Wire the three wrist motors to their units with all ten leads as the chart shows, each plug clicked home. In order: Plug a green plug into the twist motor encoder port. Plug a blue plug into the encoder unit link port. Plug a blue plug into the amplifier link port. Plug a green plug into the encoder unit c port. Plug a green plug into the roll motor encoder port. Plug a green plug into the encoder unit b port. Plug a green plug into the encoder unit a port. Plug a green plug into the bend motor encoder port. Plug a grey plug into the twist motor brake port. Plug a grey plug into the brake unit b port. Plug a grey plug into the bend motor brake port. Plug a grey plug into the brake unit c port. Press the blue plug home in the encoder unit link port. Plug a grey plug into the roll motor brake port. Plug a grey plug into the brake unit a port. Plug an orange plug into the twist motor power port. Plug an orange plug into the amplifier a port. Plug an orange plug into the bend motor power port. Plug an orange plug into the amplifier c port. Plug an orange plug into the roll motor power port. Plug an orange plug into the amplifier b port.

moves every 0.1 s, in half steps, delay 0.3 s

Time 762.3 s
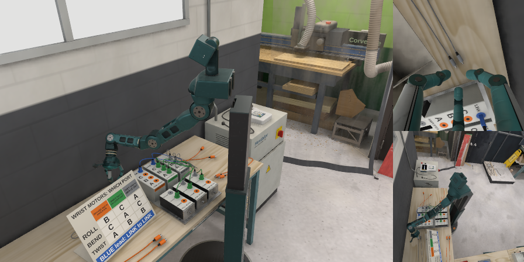C529 R370774605498600497507503600035t500474653i522513652m477513653e436709609

R500538500e500540500
R500542500e500540500
R500540500e500540500
R500538500e500540500
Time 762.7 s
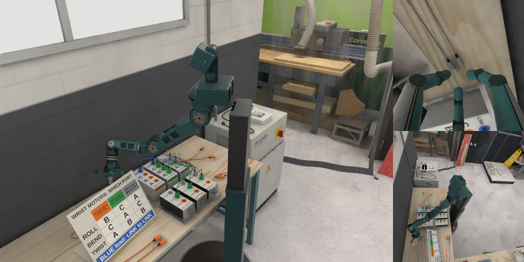C529 R370784605498600497507503600035t500474653i522513652m477513653e436717609

R500536500e500540500
R500538500e500540500
R500538500e500540500
R500540500e500540500
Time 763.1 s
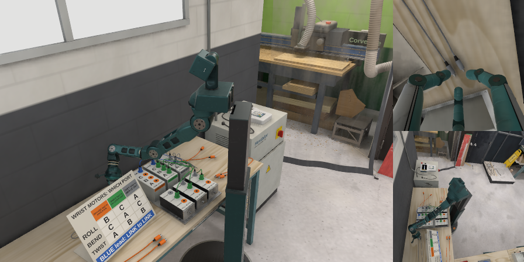C529 R370792605498600497507503600035t500474653i522513652m477513653e436726609

R500538500e500540500
R500528500e500542500
R500514500
hold
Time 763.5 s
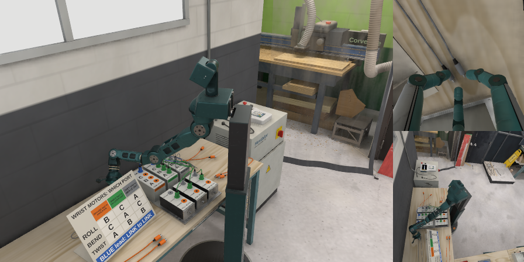C529 R370801605498600497507503600035t500474653i522513652m477513653e436734609

hold
hold
hold
R499506498502500499500
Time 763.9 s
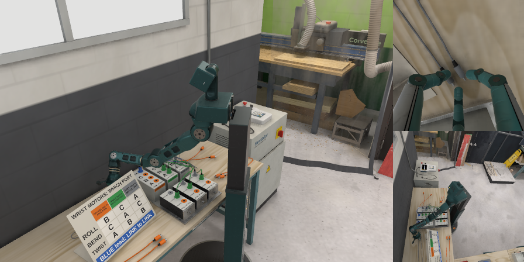C529 R370803605498600497507503600035t500474653i522513652m477513653e436740609

R499512498
R499514498501500497500
R499514498503500497500
R497514497
R497514497502500499500
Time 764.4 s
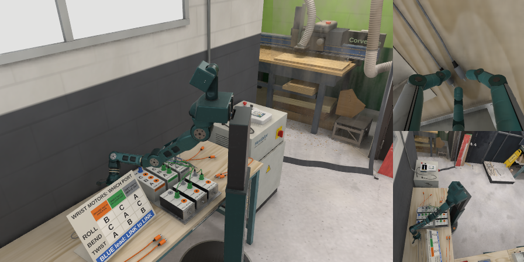C529 R370804604498600498507503600035t500474653i522513652m477513653e436739608

R497514499502500499500
R500512500
R500508500502500499500
hold
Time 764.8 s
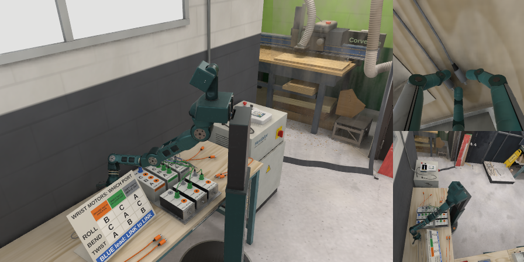C529 R369807604500600499507501600035t500474653i522513652m477513653e434737608

hold
hold
hold
R498502501
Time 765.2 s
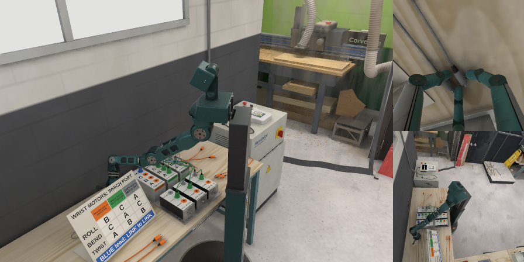C529 R369809604500600500507500600035t500474653i522513652m477513653e433735608

R498504501
R498504501
R499504498
R499502498
R501502497
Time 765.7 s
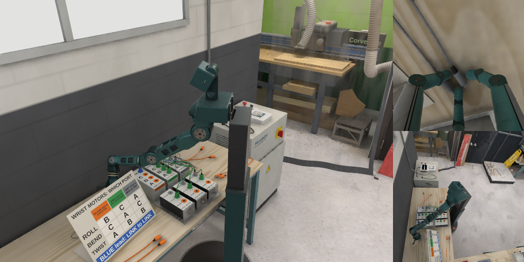C529 R369810604500600500507500600035t500474653i522513652m477513653e432735608

R502504499
R500504500
R500500500
hold
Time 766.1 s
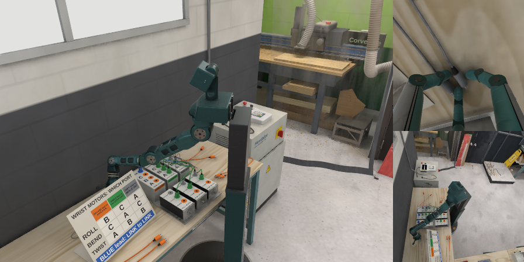C529 R369810604500600500507500600035t500474653i522513652m477513653e432734608

hold
hold
hold
hold
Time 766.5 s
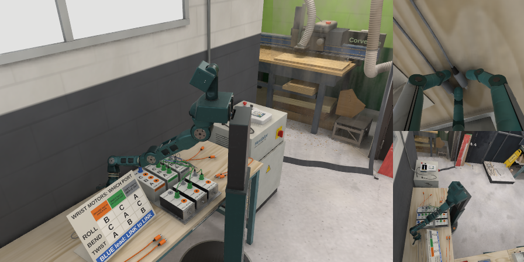C529 R369811604500600500507500600035t500474653i522513652m477513653e432734608

R498500501t500502500i499499500m502499500
R496500502t500502499i498499499m503498499
Rt500505498i493496497m507496497
Rt500508497i489494495m511494495
Rt500500501i500500501m500500501
Rt500501502m500500503
Rt500499501i501501501m498501501
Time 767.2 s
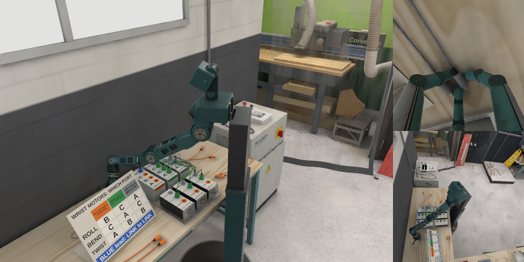C529 R369810604500600500507500600029t500477652i520511651m480511652e431733608

Rt500505498i493496498m506496497
Rt500509496i488493495m511494494
Rt500508497
Rm506496498
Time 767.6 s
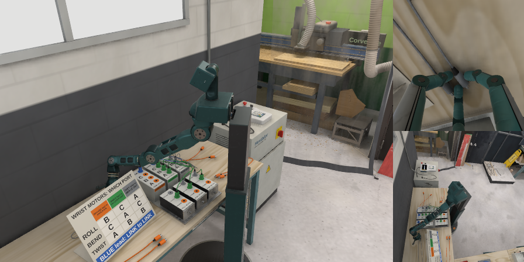C529 R369810604500600500507500600025t500479652i519511652m483510652e431733608

Rt500505498i490494495m504498499
hold
Ri491495496m505497498
hold
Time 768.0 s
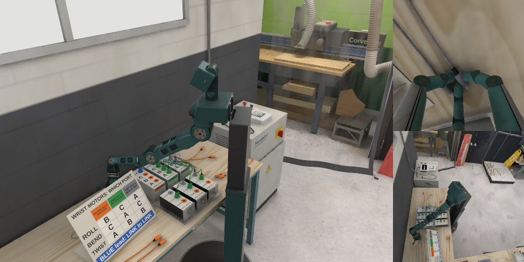C529 R369810604500600500507500600016t500483651i516509651m489506649e431733608

hold
hold
hold
hold
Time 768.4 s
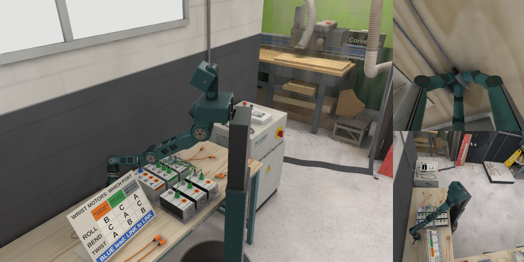C529 R369810604500600500507500600015t500484650i516510652m489506650e431733608

R500496500
R501490502
R501486502t500504499i489494495m505497497
R501484502t500503499
R500484500
R500486500
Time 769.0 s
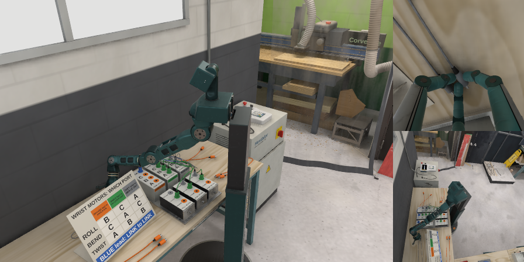C529 R369810604500600500507500600013t500486650i516509652m490506650e432734608

R500486500
R500486500
hold
R500496500
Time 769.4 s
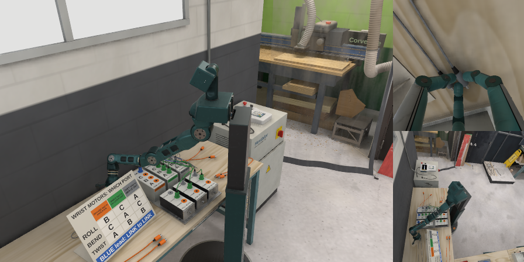C529 R369806604500600500507500600013t500486650i516509652m490506649e433736608

hold
hold
R500506500
R500512500
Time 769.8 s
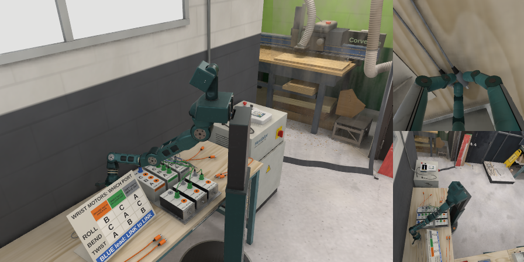C529 R369805604500600500507500600012t500486650i516509652m490506649e433736608

R500514500
R500514500501500502500
R500514500
R500514500
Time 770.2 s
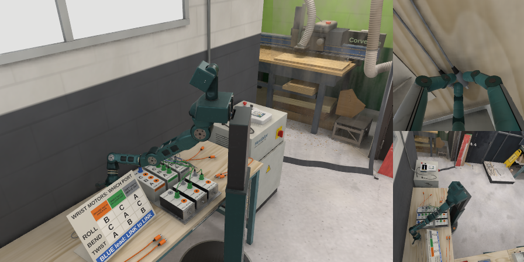C529 R369806604500600500507500600012t500486650i516509652m490506649e433736608

R498512501
R500512500
R500508500t500501500i493496497m501499499
R500504500501500502500t500496502i498499499m496502502
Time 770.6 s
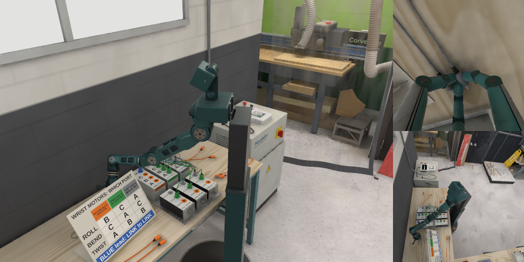C529 R369809604500600501507499600012t500486650i516509652m490506649e433735608

R500506500502500504500t500493503i501501501m493504503
Rt500493503i502501501m492505504
R502508499503500503500t500494502m493504503
Rt500496501
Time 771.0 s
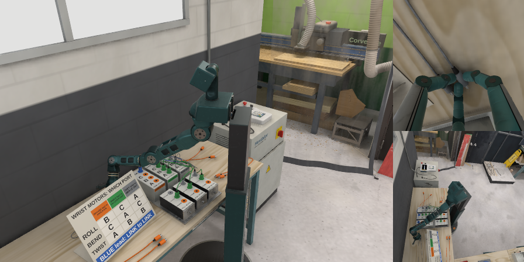C529 R369810604499600501507499600013t500486650i516509652m489506649e432735608

R502506499503500503500t500498501
R504506498t500498501
hold
R502508499500500500500
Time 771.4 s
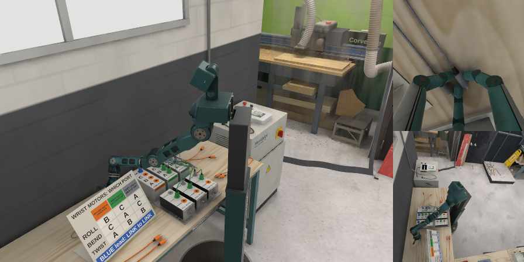C529 R369810604497600502507498600024t500480652i518510653m483510652e435738607

hold
Rm497502501
hold
hold
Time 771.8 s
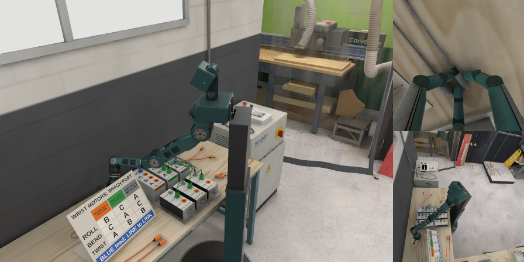C529 R369810604495600503507497600024t500480652i518510653m483510652e436739607

Rt500499500i498499499m499500500
R503506501t500503498i494497497m505497498
Rt500507497i490494495m509495496
R503506501t500509497i489494495m511494495
Rm508495496
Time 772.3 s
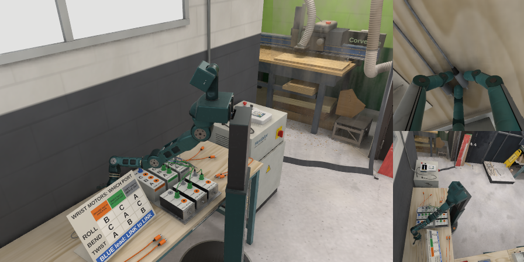C529 R369811604495600503507498600024t500480652i518510652m483510652e436739607

Rt500506498i489493495m505497498
Ri488493494
hold
hold
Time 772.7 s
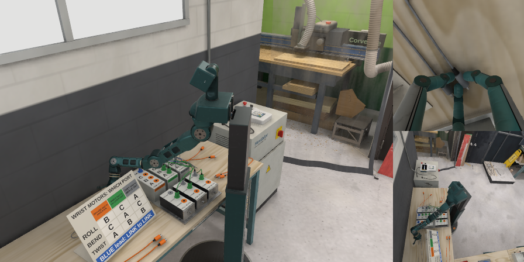C529 R369811604495600503507498600017t500483651i517510652m488507650e436740607

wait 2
R501498502
R501494502
R501490502i488492494m504499498
R500486500i488492494m504499499
R500486500i489492494m504499499
R500486500i489492494m504499498
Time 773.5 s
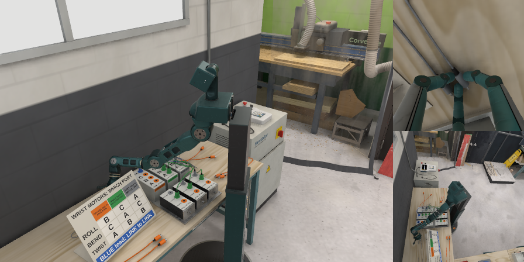C529 R369810604495600503507497600017t500483651i517510652m488507650e436740607

R500488500i489491494m505499498
R500490500i489491494m505500498
R500490500t501506498i489491494m504500499
R500490500t501506498i489491494m504500499
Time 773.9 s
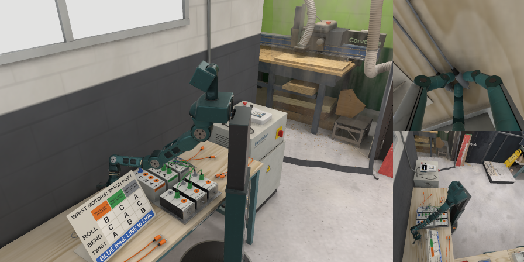C529 R369808605495600503507497600017t500483651i516510652m487507651e437741607

R500492500t501506498i489491494m504500499
Rt501505497i489491494m504500498
Rt501505497i489491494m504500498
Rt501505497i489491493m504500498
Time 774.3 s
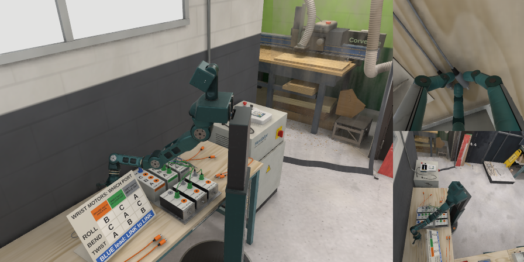C529 R369805605495600503507497600017t500483651i516510652m487507651e437741607

Rt501506498i489491494m504501499
R500492500t501506498i489491494m504501499e500492500
R500480500t501506498i490491494m503501499e500480500
R500466500t501506498i489491494m504501499e500466500
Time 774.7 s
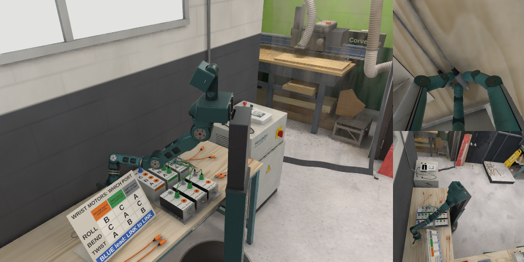C529 R369805605495600503507497600017t500483651i516509652m487507650e437741607

R502456499t501505497i489491493m503501499e500460500
R502446499t501506497i489491493m504501499e502458499
R502448499t501506497i489491494m504501499e502458499
R500454500t501506498i490491494m504502499e500456500
